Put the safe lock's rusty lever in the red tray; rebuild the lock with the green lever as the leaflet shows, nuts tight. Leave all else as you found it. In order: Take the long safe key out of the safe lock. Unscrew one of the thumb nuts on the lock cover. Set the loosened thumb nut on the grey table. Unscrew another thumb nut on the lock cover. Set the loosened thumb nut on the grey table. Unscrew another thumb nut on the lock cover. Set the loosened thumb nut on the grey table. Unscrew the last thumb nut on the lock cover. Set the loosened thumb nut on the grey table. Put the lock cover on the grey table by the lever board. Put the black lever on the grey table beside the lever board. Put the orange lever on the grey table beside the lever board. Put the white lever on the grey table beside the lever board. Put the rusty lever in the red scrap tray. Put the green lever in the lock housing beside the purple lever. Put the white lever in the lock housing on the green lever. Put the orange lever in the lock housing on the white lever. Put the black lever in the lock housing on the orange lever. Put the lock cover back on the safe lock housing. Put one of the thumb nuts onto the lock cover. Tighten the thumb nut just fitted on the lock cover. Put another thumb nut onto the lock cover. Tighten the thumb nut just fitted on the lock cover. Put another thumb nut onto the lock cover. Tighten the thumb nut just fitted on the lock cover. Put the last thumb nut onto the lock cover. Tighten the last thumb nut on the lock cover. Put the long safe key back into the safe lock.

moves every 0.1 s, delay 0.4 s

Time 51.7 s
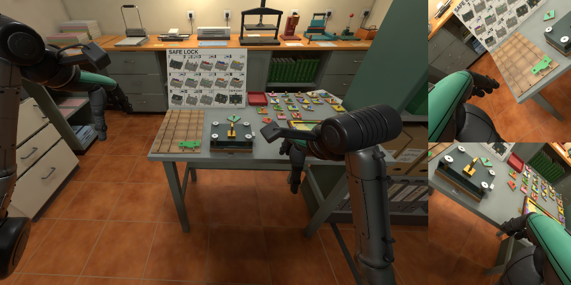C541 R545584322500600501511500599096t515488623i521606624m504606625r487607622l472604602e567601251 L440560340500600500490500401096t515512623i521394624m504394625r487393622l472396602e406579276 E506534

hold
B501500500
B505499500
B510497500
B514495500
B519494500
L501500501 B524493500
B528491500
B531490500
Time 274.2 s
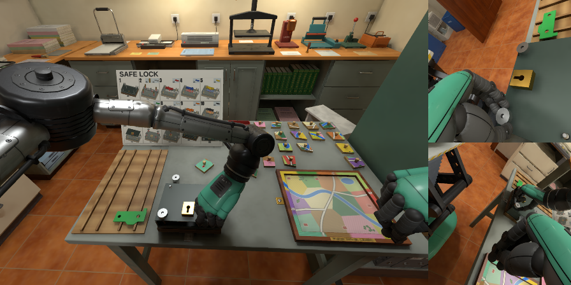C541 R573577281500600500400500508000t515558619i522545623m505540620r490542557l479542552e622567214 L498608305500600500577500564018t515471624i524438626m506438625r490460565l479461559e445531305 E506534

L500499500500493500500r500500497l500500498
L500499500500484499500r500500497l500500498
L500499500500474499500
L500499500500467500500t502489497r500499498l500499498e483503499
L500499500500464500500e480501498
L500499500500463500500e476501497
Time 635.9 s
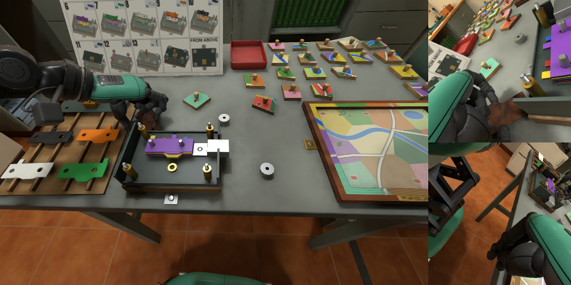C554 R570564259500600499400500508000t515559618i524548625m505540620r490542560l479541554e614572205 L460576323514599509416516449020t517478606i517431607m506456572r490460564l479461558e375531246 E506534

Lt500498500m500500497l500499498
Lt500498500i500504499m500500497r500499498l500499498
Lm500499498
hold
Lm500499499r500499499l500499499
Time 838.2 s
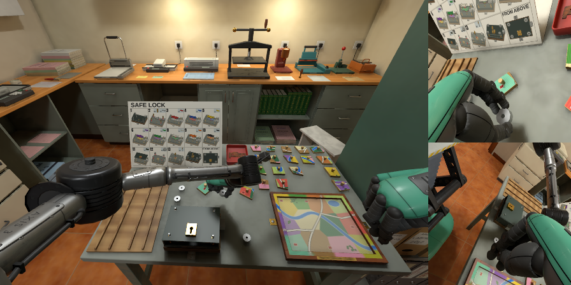C537 R573579289500600500400500508000t515559618i524548625m505540620r490542560l479541554e617577225 L507627350501600501571500429018t515470625i524438625m506438625r490459558l479460552e446564302 E506534

L491499480500488500500i498508498r500499499e496498500
L491499480500488500500e496495502
L492498481499488500500e497494502
L493499484499490500500e498496502
L495500489499493500500e499496501
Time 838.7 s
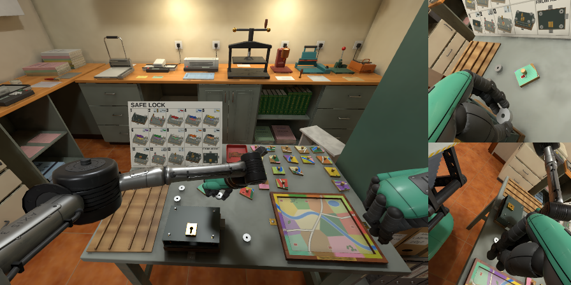C537 R573579289500600500400500508000t515559618i524548625m505540620r490542560l479541554e617577225 L503624341501600501585500447017t516470624i524438626m506438625r490458556l478458551e444565302 E506534

L497504494t501491498i499507498m500503499e500497501
L498506498500499501500t501493498m500502499e501497501
L499507500e502497502
L500505500500500500500t501492498e502497501
L500503500i499506498e501498501
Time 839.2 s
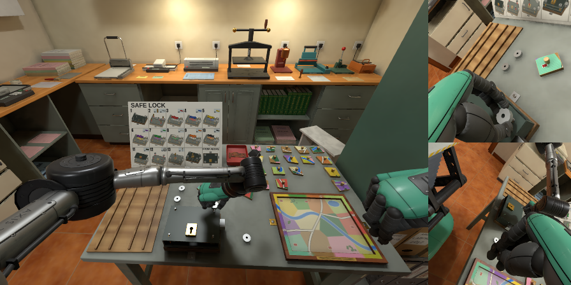C537 R573579289500600500400500508000t515559618i524548625m505540620r490542560l479541554e617577225 L500625334501600500592499460017t515470625i524438626m506438625r490457556l478458551e442563303 E506534

hold
hold
hold
L500499500
hold
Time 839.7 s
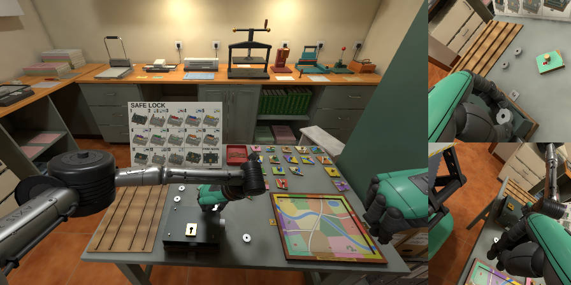C537 R573579289500600500400500508000t515559618i524548625m505540620r490542560l479541554e617577225 L499627334500600500592500460018t515471625i524438626m506438625r490457556l478458551e443561303 E506534

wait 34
Lm500501500
hold
hold
hold
hold
hold
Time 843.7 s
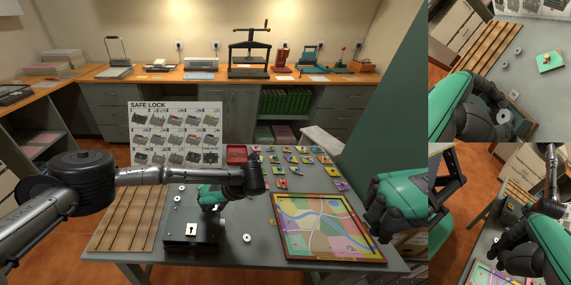C537 R573579289500600500400500508000t515559618i524548625m505540620r490542560l479541554e617577225 L499627334500600500592500460018t515471625i524438626m506438625r490457556l478458551e443561303 E506534

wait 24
L500500500
L500500501
L501501501
hold
L500502500
hold
L500502500
L500502500
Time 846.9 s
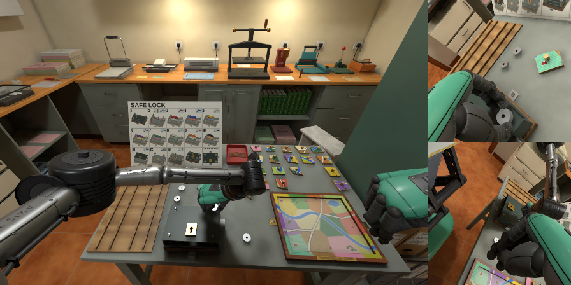C537 R573579289500600500400500508000t515559618i524548625m505540620r490542560l479541554e617577225 L500627334500600500592500460018t515471625i524438626m506438625r490457556l478458551e443562303 E506534

L500502500
L500502500
hold
L500501500
L500500500
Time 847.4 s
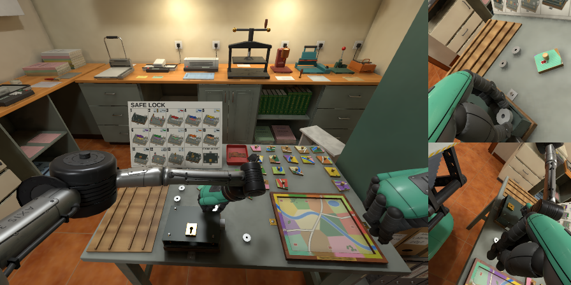C537 R573579289500600500400500508000t515559618i524548625m505540620r490542560l479541554e617577225 L500628334500600500592500460018t515471625i524438626m506438625r490457556l478458551e444562303 E506534

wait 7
L500500500500507500500
L500500500500516500500
L499500500500525500500
L499501500500532500500e478486502
L499501500500536500500e475484501
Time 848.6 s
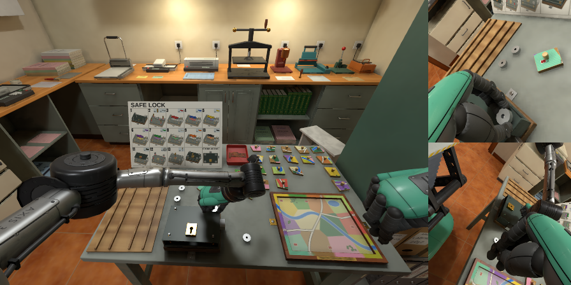C537 R573579289500600500400500508000t515559618i524548625m505540620r490542560l479541554e617577225 L500629334500600500591500459018t515471625i524438626m506438625r490457556l478458551e443562303 E506534

L499500500500536500500e473485500
L499501500500536500500t501491498i499507498m500502499e472486498
L499501500500536500500t500489497i499508498m500503499e472486496
L499501500500536500500e472486495
L499501500500536500500e472487493
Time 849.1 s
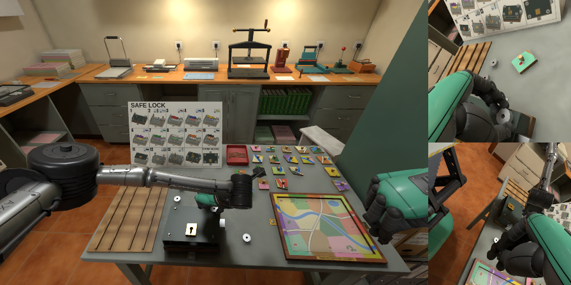C537 R573579289500600500400500508000t515559618i524548625m505540620r490542560l479541554e617578226 L499629334500600500558500419018t516471625i524438626m506438625r490457556l478458551e432556304 E506534

L499501500500536500500e473487492
L499500500499536500500e475486491
L499501500499536500500e478487492
L499501500500536499500e482486493
L499501500500536499500e487484495
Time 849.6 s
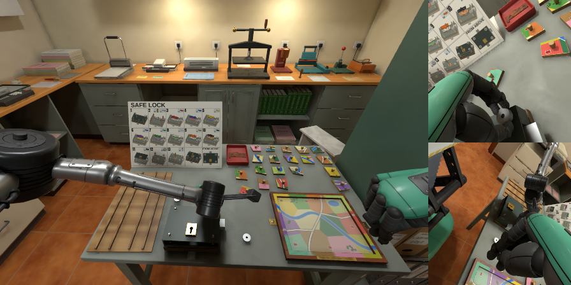C537 R573579289500600500400500508000t515559618i524548625m505540620r490542560l479541554e617577225 L499629334500600500496500400017t517470624i524439626m506438625r490457556l478458551e418548301 E506534

L499501500499536500500e496479499
L499501500499535500500e503477502
L499501500499533500500e511473505
L499501500499527500500e518473507
L499501501500521500500e515481505
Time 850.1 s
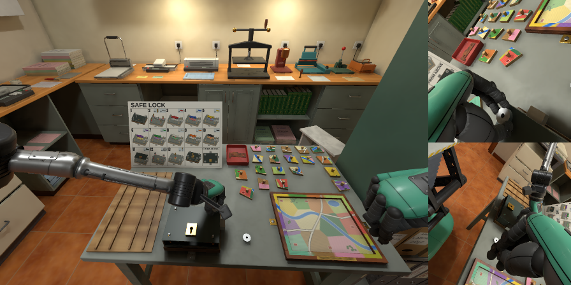C537 R573579289500600500400500508000t515559618i524548625m505540620r490542560l479541554e618577225 L499629334500600500435500424017t516470624i524438626m506438625r490457556l478458551e411539298 E506534

L500500502500517500500e502501501
L500500501500516500500
L500501501500520500500t499491498i498509497e484538494
L499501502500527500500e489544494
L499501502499533500500
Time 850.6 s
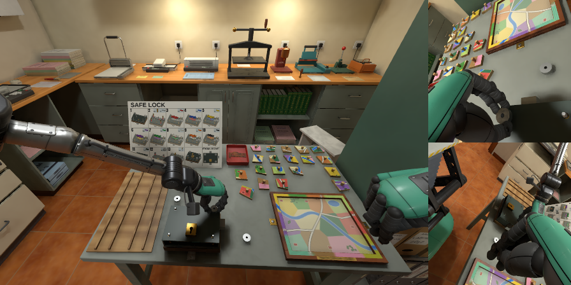C537 R573580289500600500400500508000t515559618i524548625m505540620r490542560l479541554e617578225 L499630335499600501406500465017t516469624i524438626m506438625r490457556l478458551e415531301 E506534

L499500501499536500500
L500501501500537500500
L500501501500537500500e526512509
L500501501500537500500e531508510
L500501501500536500500e534506510
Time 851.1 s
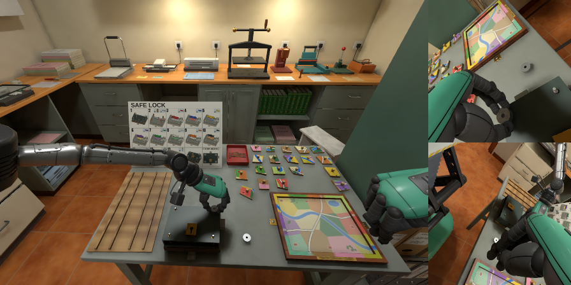C537 R573579289500600500400500508000t515559618i524548625m505540620r490542560l479541554e618577226 L500629335499600501401499511016t516470624i524439626m506438625r490457556l478458551e413548299 E506534

L500500501500536501500e536505509
L500501500500536501500e538504509
L501501500500537501500e538503507
L500500500500537501500t498491497e538501505
L500500500500537501500e538500503
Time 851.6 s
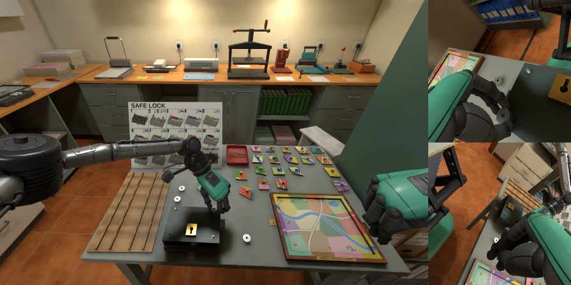C537 R573580289500600500400500508000t515559618i524548625m505540620r490542560l479541554e617578226 L500630335501600501429500570016t516470624i524439626m506438625r490457556l478458551e428553304 E506534

L501500500500536501500e536499501
L501500500500536502500e533499500
L501500500501537502500e529498499
L501500500501537501500e525497498
L501500499500536501500e520495498
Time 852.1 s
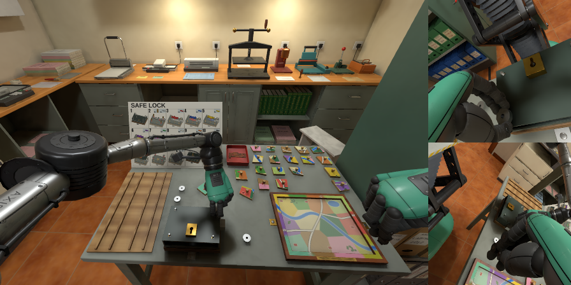C537 R573579289500600500400500508000t515559618i524548625m505540620r490542560l479541554e617577225 L500630334502600500487500599017t515470624i524439626m506438625r490457556l478458551e446553306 E506534

L501500499500533501500e515495499
L501500499501527501500e510496499
L501500500501518501500t500494499i499504499m500501500e506496499
Lt500499500i500501500m500501500
Lt500501500i500499500m500499500
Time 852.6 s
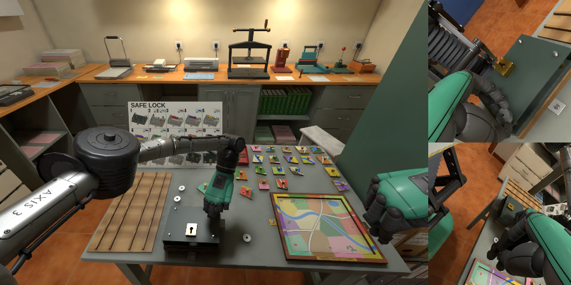C537 R573579289500600500400500508000t515559618i524548625m505540620r490542560l479541554e618577226 L500629334501600500550499587017t515471624i524440625m506439625r490457556l478458551e457551305 E506534

L501500500500500500500t500501500i500498500m500498500
Lt500502500i500498500m500497500
Lt500503500i500498500m500497500
Lt500506500i499491500m500492500r500502502l500501501
Lt500504500i499490499r500502506l501502505
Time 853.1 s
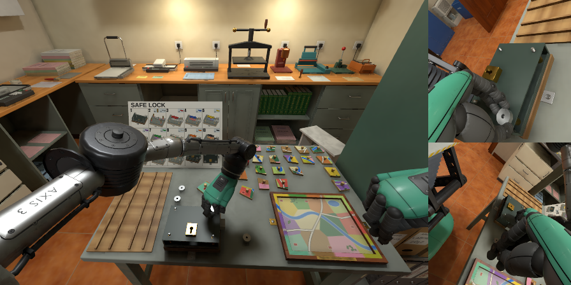C537 R573579289500600500400500508000t515559618i524548625m505540620r490542560l479541554e617577226 L500629334500600500567499574019t515472624i524438626m506438625r490457556l478458551e459550305 E506534

Li499494499r500500505l500501503
Li500499500r500500503l501501505
Lr500500502l500501504
Lr500500502
Lr500500502
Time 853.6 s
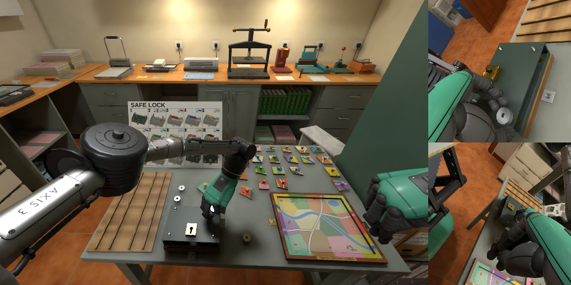C537 R573579289500600500400500508000t515559618i524548625m505540620r490542560l479541554e617577226 L500629334501600500567499574034t515477624i524428625m506429625r490459560l478460554e459550305 E506534

Lr500500502l501500501
Lr500500502l501500501
hold
Lr500501501
Lr500501501
hold
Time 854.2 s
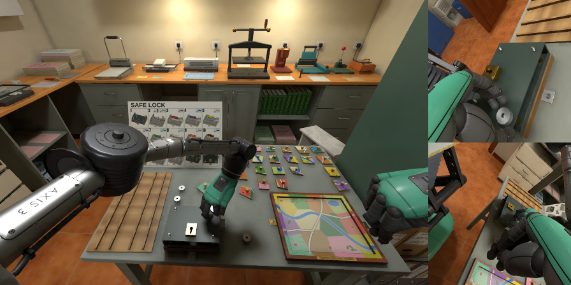C537 R573579289500600500400500508000t515559618i524548625m505540620r490542560l479541554e617577225 L500629334501600500567499574034t515478624i524428626m506428625r490459565l479461559e459550305 E506534

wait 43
L500500499500499500500
L500500499500493500500
L500500500500483500500
L500500500500469500500
L500500500500457500500e482505501
L499499500500451500500e472503502
L499499500500450499500e462502502
L499499500500450499500e455502500
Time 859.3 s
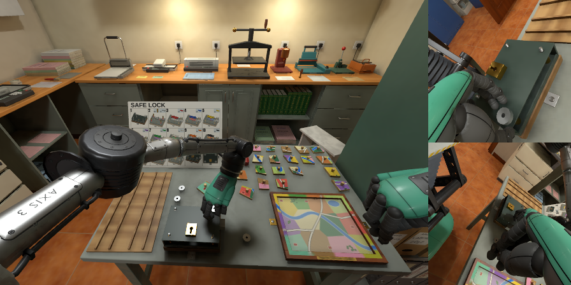C537 R573579289500600500400500508000t515559618i524548625m505540620r490542560l479541554e617577226 L500630334500600501547499588034t515478624i524428626m506428625r490460566l479461559e457552305 E506534

L499499500500450499500e451500497
L499499500500450499500e449498494
L500499499500449499500e449497490
L500500499500449499500e451495487
L500499499500450498500e455490486
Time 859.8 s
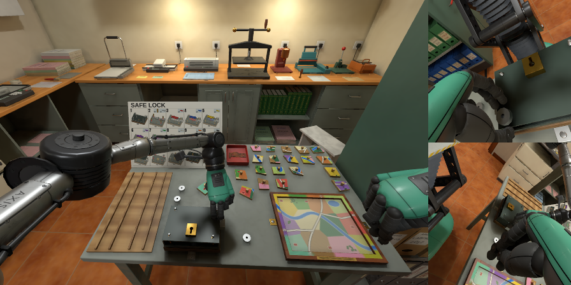C537 R573579289500600500400500508000t515559618i524548625m505540620r490542560l479541554e617577225 L500630334499600501460499592034t515478624i524428626m506428625r490460566l479461559e438553305 E506534

L500500499500451498500e462486487
L500499499501453499500e472479490
L501498499501462499500e485475495
L501498499500472499500e497473501
L500500499500478499500e505472504
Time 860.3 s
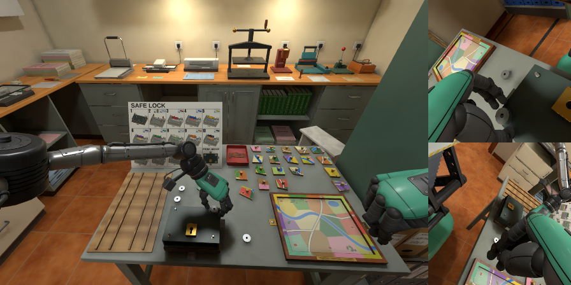C537 R573579289500600500400500508000t515559618i524548625m505540620r490542560l479541554e617578225 L500630335499600500403499524034t515478624i524428626m506428625r490460566l479461559e415549300 E506534

L500501500500479500500e507475504
L500499500500479500500e503484501
L500500498499479500500e496501498
L500499499500477500500e489515495
L500500500500476500500e488524494
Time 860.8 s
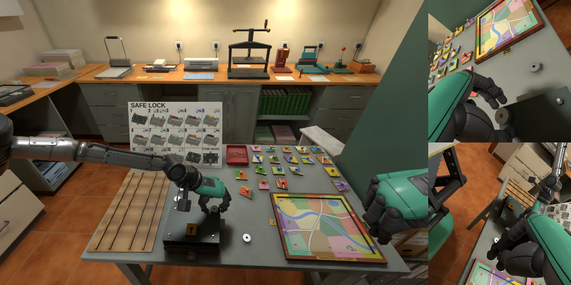C537 R573579289500600500400500508000t515559618i524548625m505540620r490542560l479541554e617577225 L500630335500600501404500471034t515478624i524428626m506428625r490460566l479461559e413535299 E506534

L500499501501475500500e491524494
L500499501501468500500e497524496
L500500500501458500500e506526500
L500500500500451500500e516525505
L501499500500449500500e526522509
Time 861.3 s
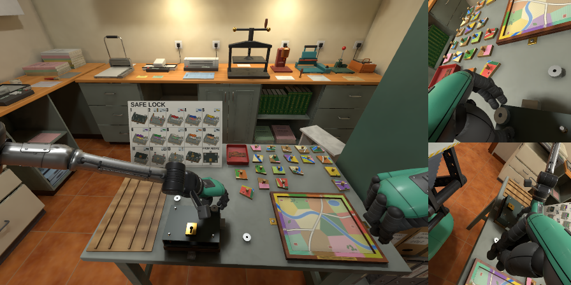C537 R573579289500600500400500508000t515559618i524548625m505540620r490542560l479541554e618577225 L500629334499600500424499435034t515478624i524428626m506428625r490460566l479461559e409542297 E506534

L501500500500450500500e534520511
L501500500501450501500e538520511
L500500500500450501500e541520509
L500501499499450501500e541520505
L501501499499450501500e541520502
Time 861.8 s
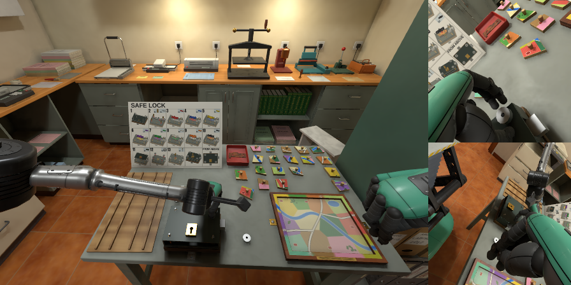C537 R573579289500600500400500508000t515559618i524548625m505540620r490542560l479541554e617577225 L499630334501600500498500400034t515478624i524428626m506428625r490460566l479461559e418554300 E506534

L501501498499450501500t500498500i500502500m500502500e540519499
L500501498499460501500t500496499
L500500500500473501500t500499500m500501500
L500500500500486500500
L500500499500495500500
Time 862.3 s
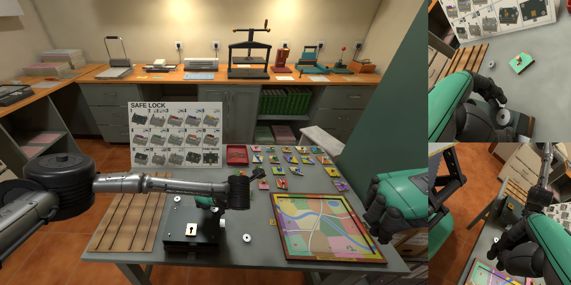C537 R573579289500600500400500508000t515559618i524548625m505540620r490542560l479541554e617577226 L499630334501600500578499438034t515477624i524429626m506429625r490460566l479461559e438565302 E506534

hold
L500500500t500499500i500502500m500502500
L500499500499500500500t500495500i500505500m500505500
Li500505500
L500500500500500500500t500495500i500506500m500505500
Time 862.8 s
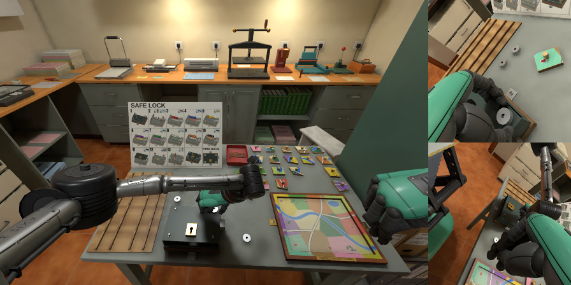C537 R573579289500600500400500508000t515559618i524548625m505540620r490542560l479541554e617577225 L499630334500600501592500460031t515476624i524430626m506430625r490460566l479461559e443568301 E506534

Lt500495500i500506500m500505500
Lt500501500i500506500m500505500
Li500501500m500505500
Lt500496499i500503499m500501499
Lt501489498i499504499m500501499r500500499l500500499
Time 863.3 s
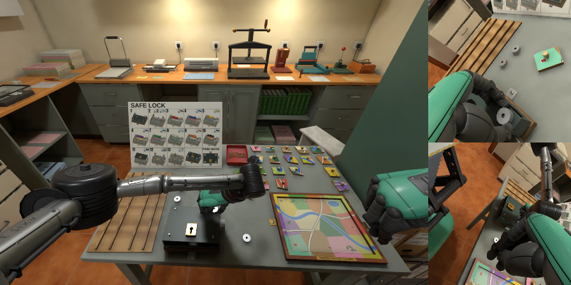C537 R573579289500600500400500508000t515559618i524548625m505540620r490542560l479541554e617578225 L500630334500600500592500460020t515472625i524437626m506437625r490460566l479461559e443567301 E506534

Lt501486497i499506498m500503498r500500497l500500497
Lt501489498m500503499
Lt501491498r500500497l501500497
Lr500500497l501499498
Ll501499498
L500500501t502491498r500500497l500500498
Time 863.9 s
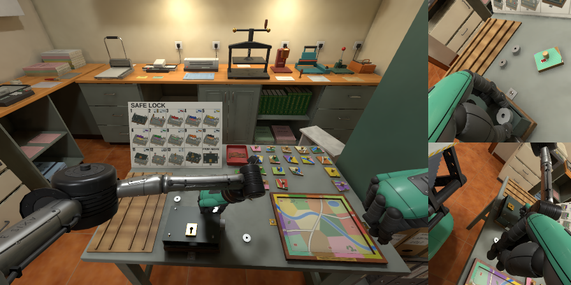C537 R573579289500600500400500508000t515559618i524548625m505540620r490542560l479541554e617578225 L499630334500600500592500460017t514471625i524438626m506438625r490460564l479461557e443567301 E506534

hold
Lr500499497l500500498
hold
hold
L500501501500507500500t502489497m500504498r500499499l500499499
L500501500500516500500t503488497i499507498
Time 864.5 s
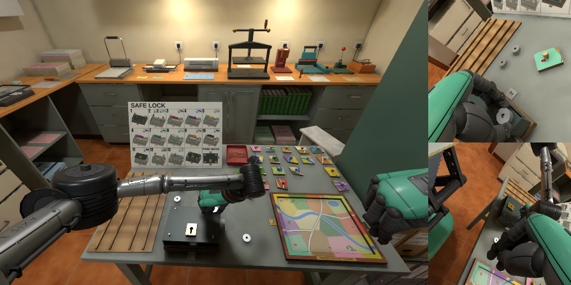C537 R573579289500600500400500508000t515559618i524548625m505540620r490542560l479541554e617578226 L500630334500600500592500460017t514471625i524439626m506439625r490460559l479460553e443567301 E506534

L500500500500525500500t503487496m500505498r499499499
L500500501500532500500r499499499l500499499e477486503
L500500501500536500500t501489497m500503499e474484503
L500500500500537500500t501490498i499506498r500499499e473484501
L501500500500536500500t501489497i498507498e472485499
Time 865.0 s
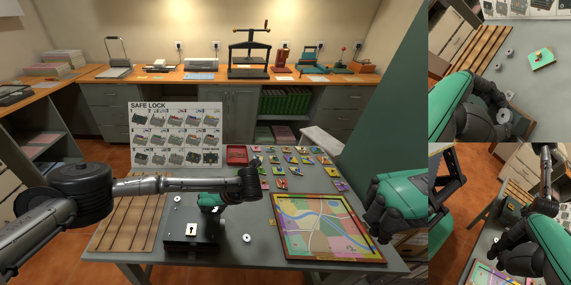C537 R573579289500600500400500508000t515559618i524548625m505540620r490542560l479541554e617578226 L499630334500600500581500442017t515471625i524438626m506439625r490458557l479459552e439566302 E506534

L501500500500536500500t501490498i499506498e472485497
L500500500500536500500t502491498e471486495
L500500500500536499500e471486493
L500500500500536499500e472486492
L500500500500536500500e475487492
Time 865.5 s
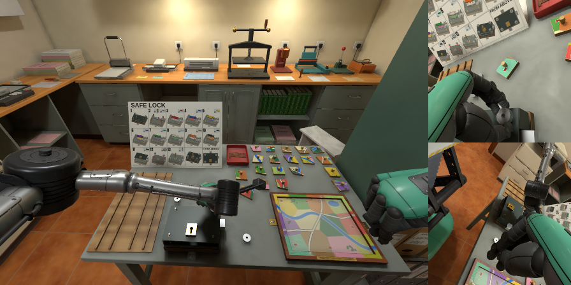C537 R573579289500600500400500508000t515559618i524548625m505540620r490542560l479541554e617577225 L499630334500600500529500404017t515471624i524438626m507439625r490457556l478458551e425557302 E506534

L501500500500536500500e478487492
L501499500500536499500e482485493
L500500500500536499500
L500500499499536500500t501489497
L500500498499536500500t500488497i498507498
